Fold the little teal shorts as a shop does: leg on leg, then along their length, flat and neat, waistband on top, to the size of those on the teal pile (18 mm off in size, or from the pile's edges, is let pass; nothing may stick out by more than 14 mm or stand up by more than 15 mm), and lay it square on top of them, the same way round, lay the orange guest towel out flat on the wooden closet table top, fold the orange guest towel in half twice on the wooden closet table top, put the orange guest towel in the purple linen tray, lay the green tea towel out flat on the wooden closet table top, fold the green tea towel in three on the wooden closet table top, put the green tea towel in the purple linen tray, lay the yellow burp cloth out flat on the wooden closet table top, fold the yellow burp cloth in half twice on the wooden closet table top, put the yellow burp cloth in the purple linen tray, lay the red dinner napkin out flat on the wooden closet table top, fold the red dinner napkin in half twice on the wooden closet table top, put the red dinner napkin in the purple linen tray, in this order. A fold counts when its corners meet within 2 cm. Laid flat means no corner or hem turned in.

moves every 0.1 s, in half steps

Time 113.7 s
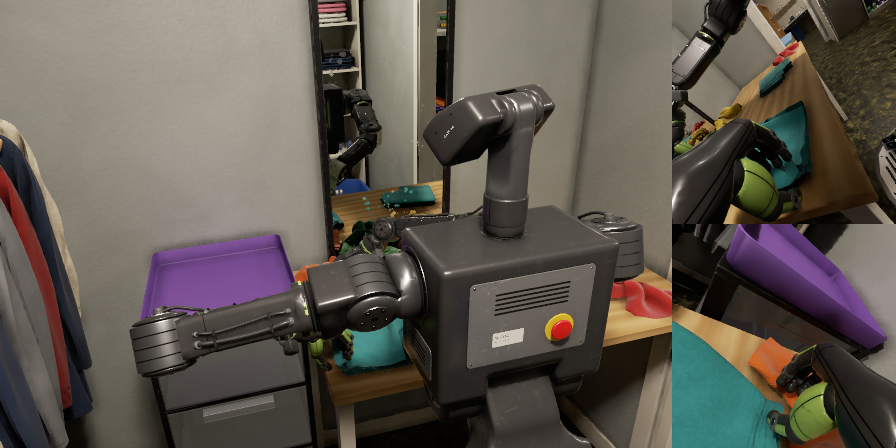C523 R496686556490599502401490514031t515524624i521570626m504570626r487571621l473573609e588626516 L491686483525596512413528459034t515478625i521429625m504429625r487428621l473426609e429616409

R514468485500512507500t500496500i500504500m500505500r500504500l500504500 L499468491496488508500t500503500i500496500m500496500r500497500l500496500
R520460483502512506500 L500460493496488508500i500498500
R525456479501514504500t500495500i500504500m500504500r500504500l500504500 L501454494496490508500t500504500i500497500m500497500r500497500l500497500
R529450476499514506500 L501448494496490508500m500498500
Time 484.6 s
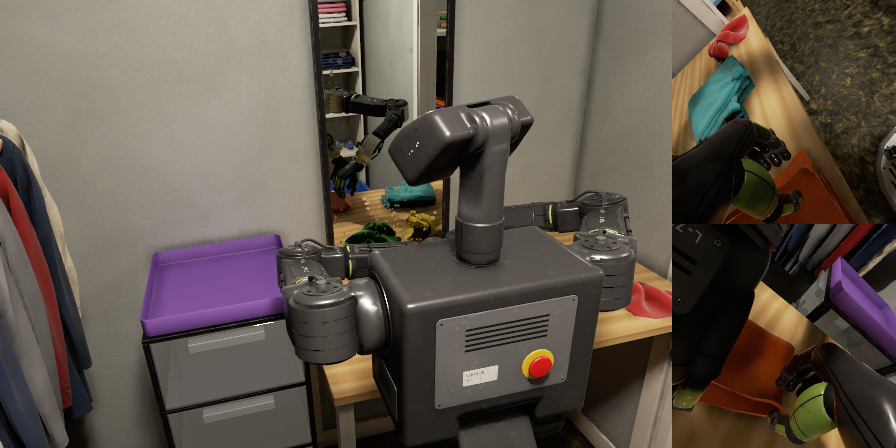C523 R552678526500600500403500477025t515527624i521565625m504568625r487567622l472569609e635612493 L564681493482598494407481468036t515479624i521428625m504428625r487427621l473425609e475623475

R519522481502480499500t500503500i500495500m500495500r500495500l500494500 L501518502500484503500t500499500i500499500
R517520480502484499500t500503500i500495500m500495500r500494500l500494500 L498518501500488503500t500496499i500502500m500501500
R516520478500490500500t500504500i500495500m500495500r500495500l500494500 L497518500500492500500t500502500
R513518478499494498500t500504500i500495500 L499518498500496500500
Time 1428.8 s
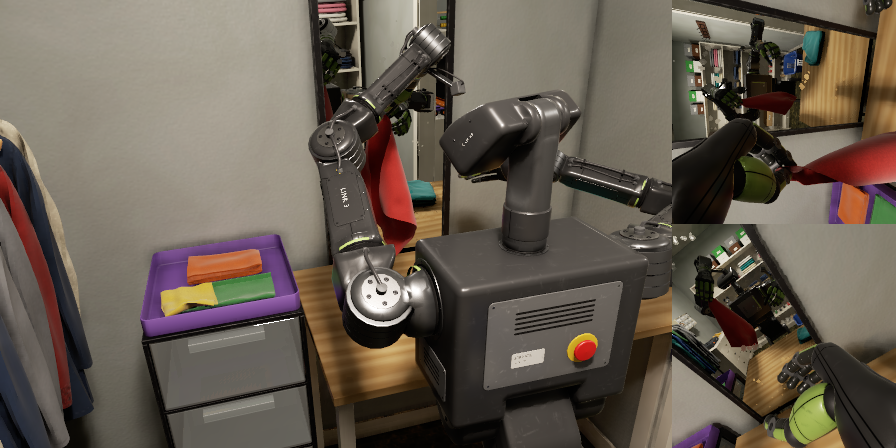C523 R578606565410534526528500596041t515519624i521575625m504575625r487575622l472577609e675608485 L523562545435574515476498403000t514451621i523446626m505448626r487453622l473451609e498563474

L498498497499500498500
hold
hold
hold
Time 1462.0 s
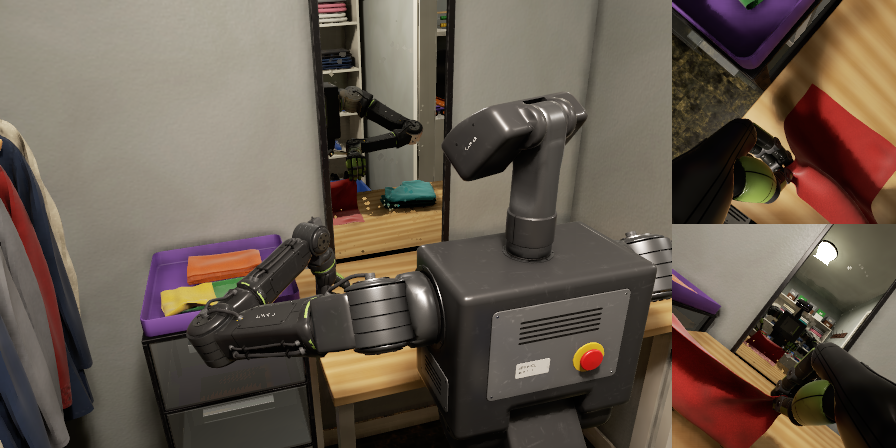C523 R561665522469572562468431564000t514541625i521550625m504550627r487547622l472549609e661641481 L503664510578560517562423486000t515452621i523446625m505449626r487453622l473451609e442632435

R499498523 L498500524 B487502500
R501498524e499488508 L499498523 B486502500
R499498526e497488510 L501498524 B486502500
R500498527e498490507 L498496528 B485502500
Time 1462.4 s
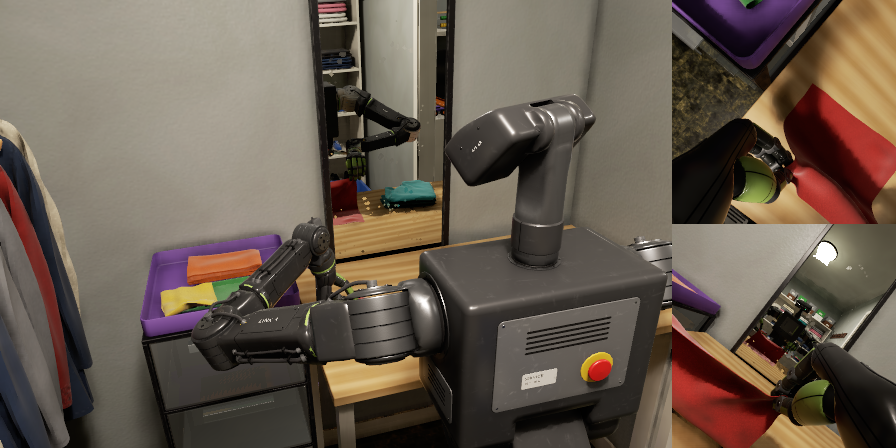C523 R561665522469572562467431564000t514541625i521550625m504550627r487547622l472549609e661639476 L503664510578560517562423486000t515452621i523446625m505449626r487453622l473451609e445632433

R500498530e498494507 L498498531 B485503500
R500498530e498494507 L500498530 B484503500
R500498530e498494507 L500498530 B484503500
R500496530e496492508 L498496531 B483503500
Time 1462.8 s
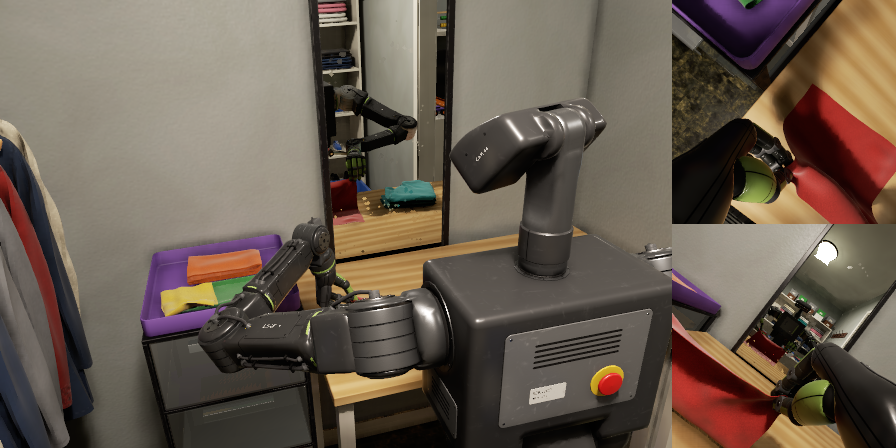C523 R561665522469572562467431564000t514541625i521550625m504550627r487547622l472549609e661637471 L503664510578560516562423486000t515452621i523446625m505449626r487453622l473451609e448632431

R501496532 L501498532 B483503500
R499496533 L499498533 B483502500
R499496533 L498496531 B484502500
R501500532 L501498532 B484503500
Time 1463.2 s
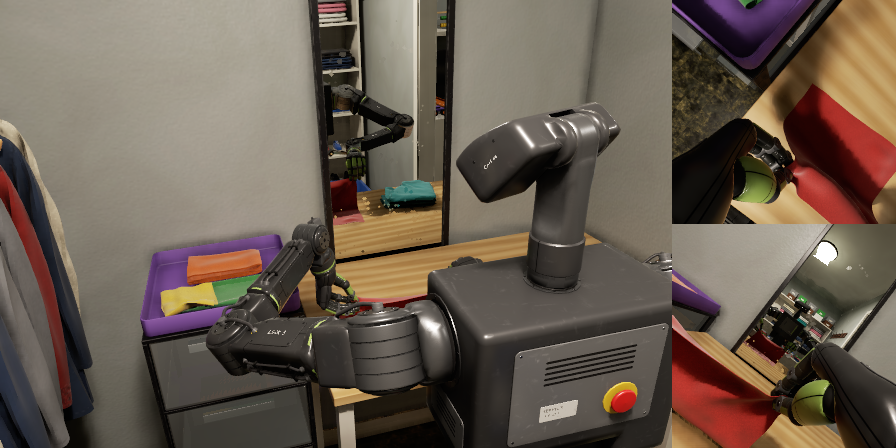C523 R561665522469572562467431564000t514541625i521550625m504550627r487547622l472549609e660636465 L503664510578560516562423486000t515452621i523446625m505449626r487453622l473451609e452632429

R500498530 L500498530 B484503499
R498498528 L498498528 B484503499
R500496527 L498496528 B485502500
R500496527e491492509 L500496527 B485502500
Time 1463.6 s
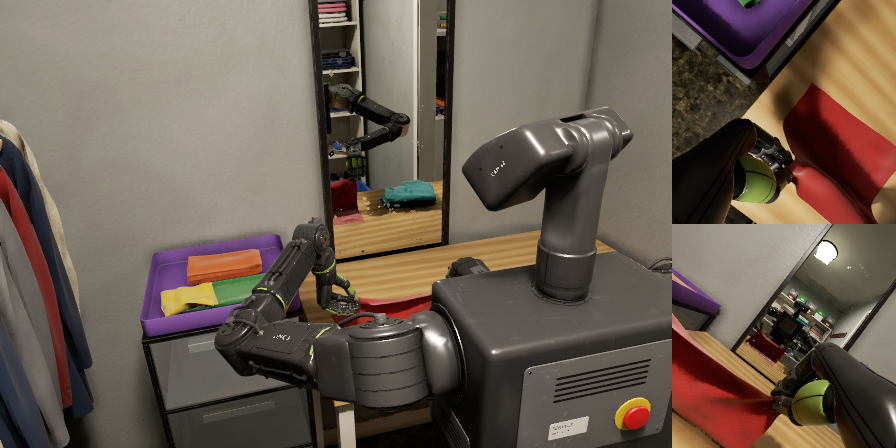C523 R561665522469572562468431564000t514541625i521550625m504550627r487547622l472549609e659636459 L503664510578560516562423486000t515452621i523446625m505449626r487453622l473451609e456631427

R502498526e491490509 L499498526 B486502500
R499498523 L499498523 B487502500
R498498521 L498498521 B488502500
R500498520 L500498520 B489502500
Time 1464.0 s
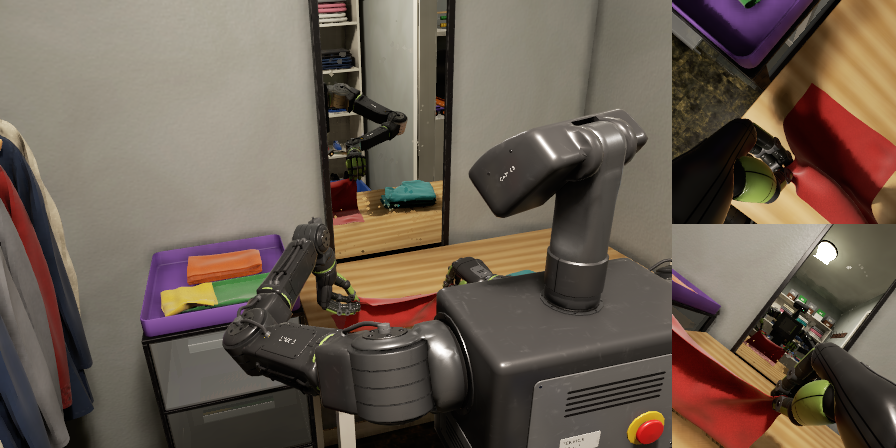C523 R561665522469572562468431564000t514541625i521550625m504550627r487547622l472549609e658634455 L503664510578560516562423486000t515452621i523446625m505449626r487453622l473451609e460630425

R500496517 L500498517 B491502500
R501496514 L499498516 B492501500
R501498514 L499498513 B493501500
R503498510 L501496509 B494501500
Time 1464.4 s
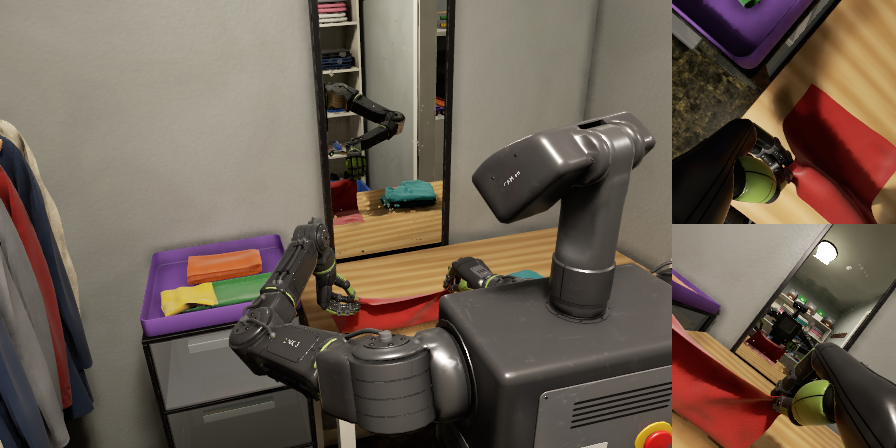C523 R562665522469572562468431564000t514541625i521550625m504550627r487547622l472549609e657634452 L503664510578560516562423486000t515452621i523446625m505449626r487453622l473451609e463629424

R501498504 L499496506 B495501500
R500498503 L498498504 B496501500
R500498503
hold
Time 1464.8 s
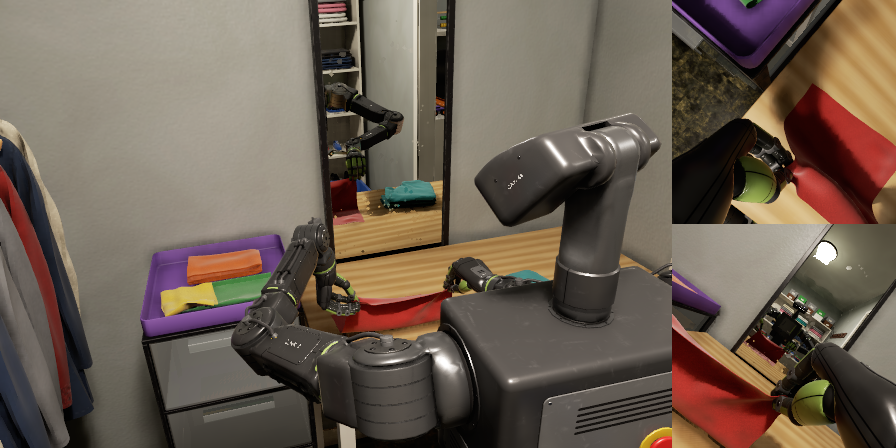C523 R561665521469572562468431564000t514541625i521550625m504550627r487547622l472549609e656634451 L503664510578560517562423486000t515452621i523446625m505449626r487453622l473451609e464628424

L500498500
hold
hold
hold
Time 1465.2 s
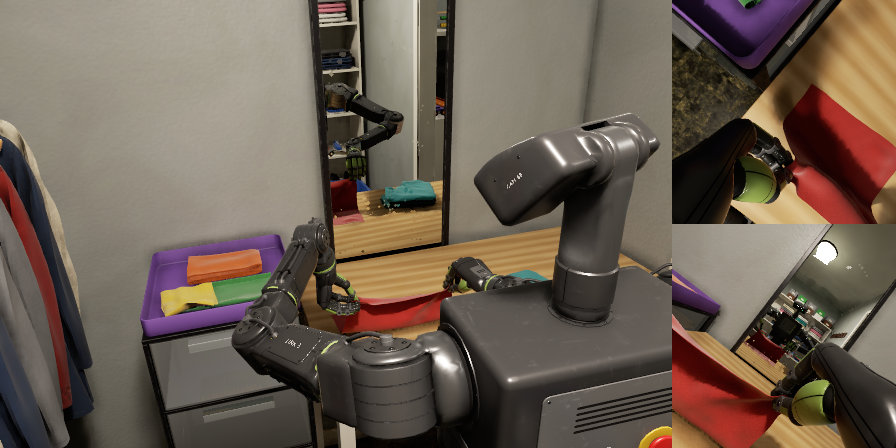C523 R561665522469572562468431564000t514541625i521550625m504550627r487547622l472549609e656634451 L503664510578560517562423486000t515452621i523446625m505449626r487453622l473451609e464628424

hold
hold
R502510486 L502510486498498501500
R503522473 L504522472495496504500
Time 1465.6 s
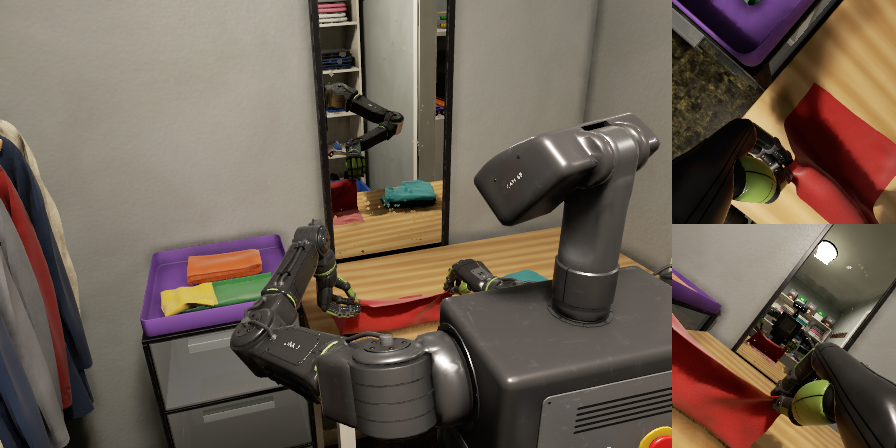C523 R562667519469572562468431564000t514541625i521550625m504550627r487547622l472549609e657636450 L503667507577561517563423488000t515452621i523446625m505449626r487453622l473451609e463630422

R506534461503498500500 L505534459492494506500
R509540454504496502500 L505540452490494507500
R507540452 L505542449490494507500
R505536456e509522481 L506538454490494507500
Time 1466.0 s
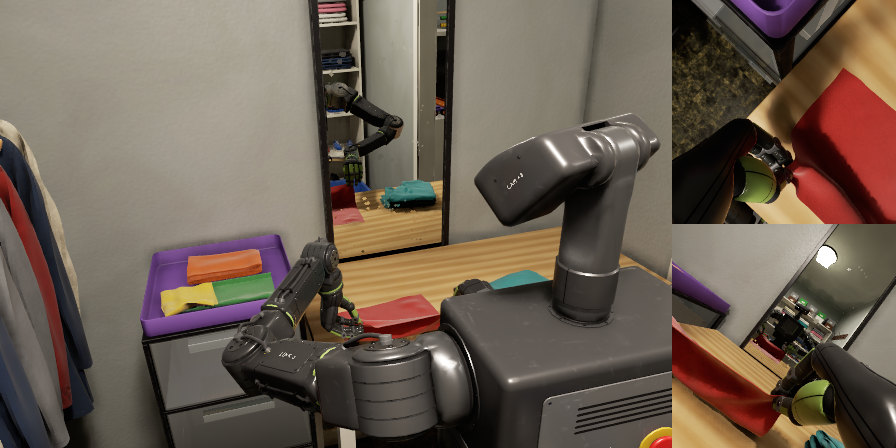C523 R563675511467571563467429563000t514541625i521550625m504550627r487547622l472549609e659641445 L504675499574566516567426496000t515452621i523446625m505449626r487453622l473451609e460633418

R506534461501500502500e505518484 L505534459491494504500
R507534465 L504532462491494504500
R506530468503500500500 L504530465492494506500
R506528468 L506526468494494505500
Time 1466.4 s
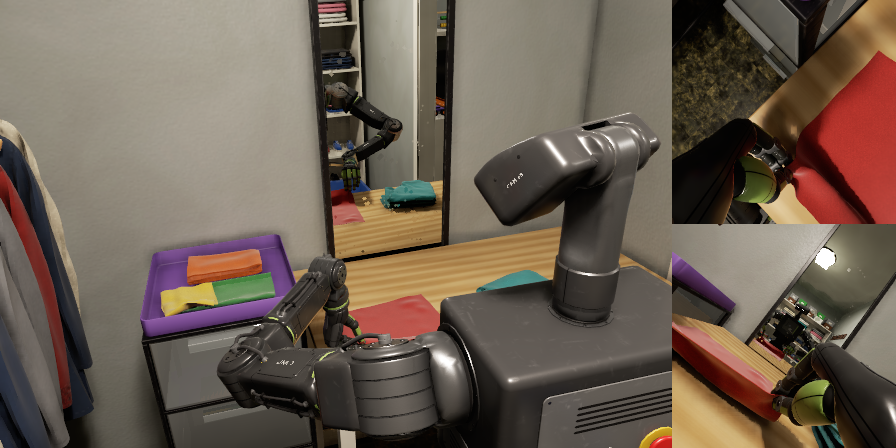C523 R564682503467570564468428562000t514541625i521550625m504550627r487547622l472549609e660645442 L505682491571569515570428503000t515452621i523446625m505449626r487453622l473451609e458637415

R505524469 L506522468494496505500
R504522472 L505520469493496508500
R504520475 L506520471493494508500
R505518476 L506518471494494505500
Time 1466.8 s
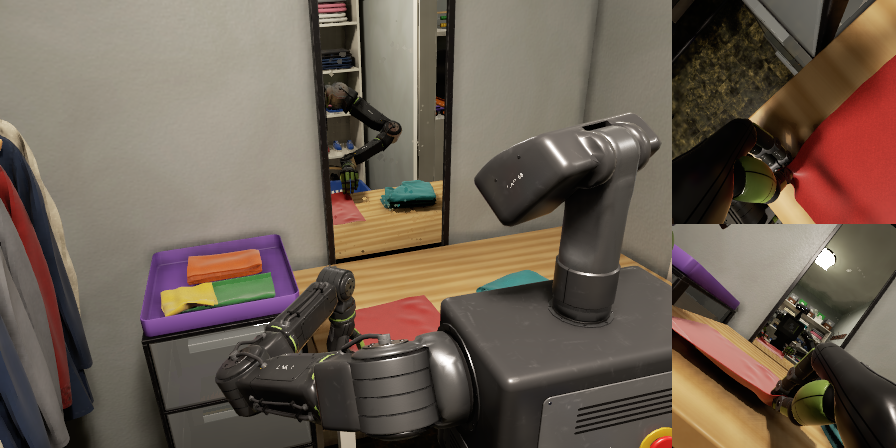C523 R565687498467570564468428562000t514541625i521550625m504550627r487547622l472549609e661648438 L507687485567573515572432509000t515452621i523446625m505449626r487453622l473451609e458639412

R503514478 L504512475495496504500
R503510480 L502508479495496504500
R503508483e502502499 L501508482495496504500
R502506486 L501506484495496504500
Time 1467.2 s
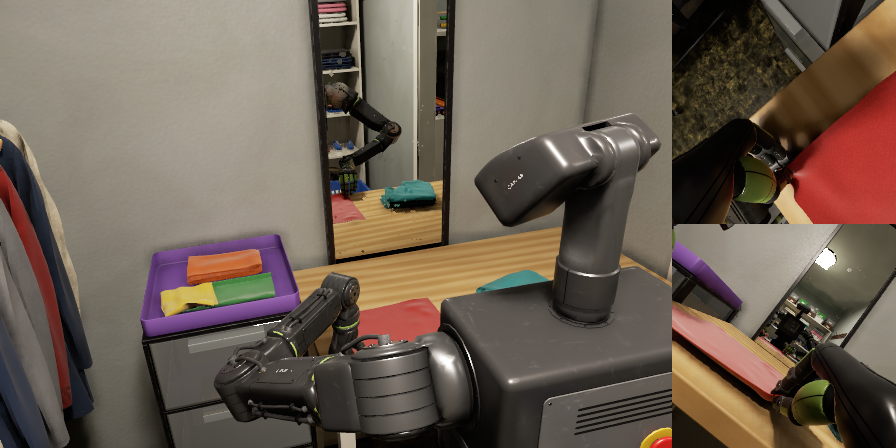C523 R565690494467570564468428562000t514541625i521550625m504550627r487547622l472549609e662650437 L507690481565575514574434514000t515452621i523446625m505449626r487453622l473451609e457640411

R501504492 L500504490
R501502494 L499500496498498501500
R500500497
hold
L500498497
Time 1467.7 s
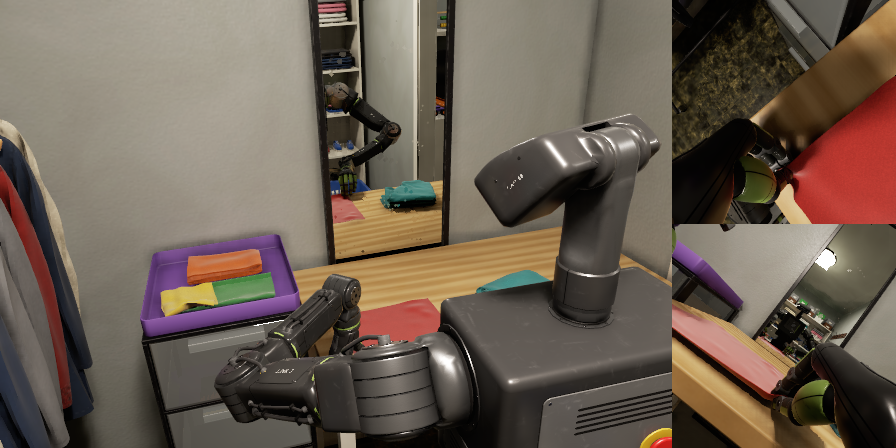C523 R565691493467570564468428562000t514541625i521550625m504550627r487547622l472549609e662650436 L507691480564576514574435516000t515452621i523446625m505449626r487453622l473451609e458641411

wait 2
L499496498t503483491i497513494m500507495r500498500l499498500
R502496499 L499494498t501500499i498503498m499498498r500493500l498493500
R502494499 L499490498t500513503i499495500m499491500r500488500l499489501
L502490499t501514503i499496500m500492500r500493500l500492500e498490504
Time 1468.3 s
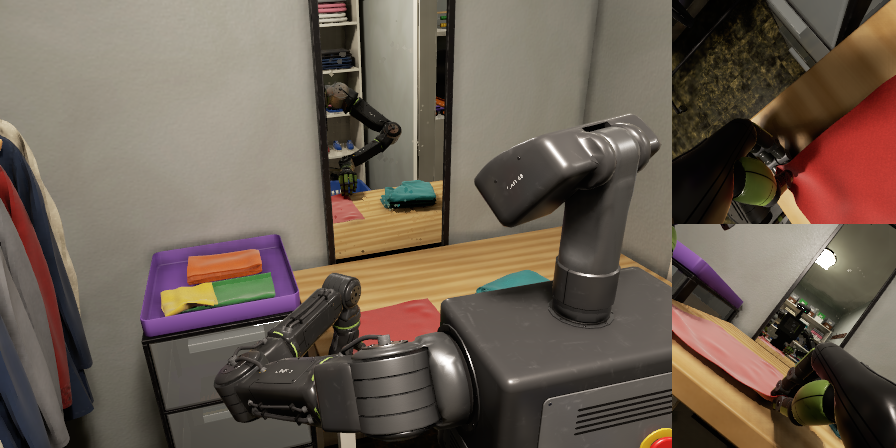C523 R566690493467570564468428562000t514541625i521550625m504550627r487547622l472549609e662650436 L507690480564576514574435516000t514458623i521443625m504444625r487444622l471442610e457641411

R500494500t502514495i499493497m500496497r500502500l500503500 L502490499t502519503i499491500m501488500r500492499l501492500
R498494501t501504498i499500499m500501498r500506500l500505500 L502492499t501510501i500495500m500494500r500494500l501494499
R497492502t501492499i500512501m500511500r500512501l500512500 L500494497t500507500i500494500m500494500r500491500l500492500
R495490504t501496500i500505500m500505499r500507500l500506500 L500492497t500504500i500495500m500496500r500493500l500493500
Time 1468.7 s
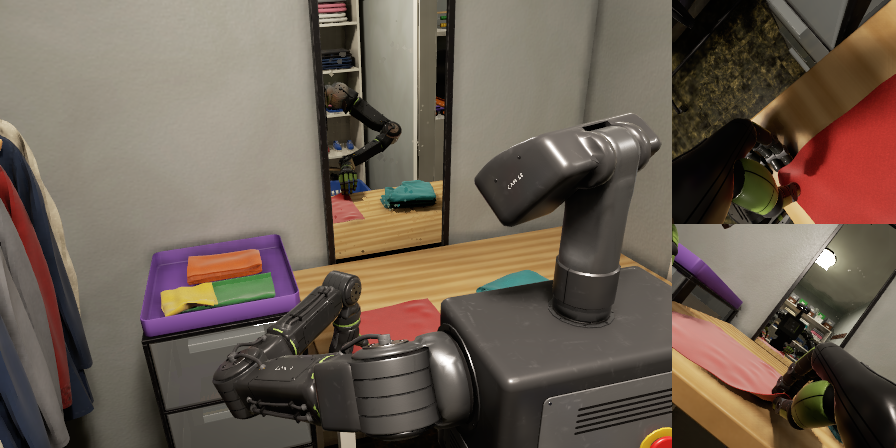C523 R565689494467570564468428562002t515539624i521556626m504556626r487556622l472557609e662650437 L507688480564576514574435516022t515472624i521435625m504435625r487435621l472434609e457639411

R496488505t501484500i500516499m500513499r500510500l500511500 L500492497i500495500m500496500r500494500l500494500
R496490505t500494500i500505499m500504499r500505499l500506500 L498492497t500504500i500495500m500496500r500495500l500495500
R496490505t500487500i500513500m500513500r500513500l500510500 Lt500504500m500496500r500496500l500496500
R498492504t500496500i500504500m500505500r500507500l500507500 L498496497t500505500i500496500m500496500r500496500l500496500
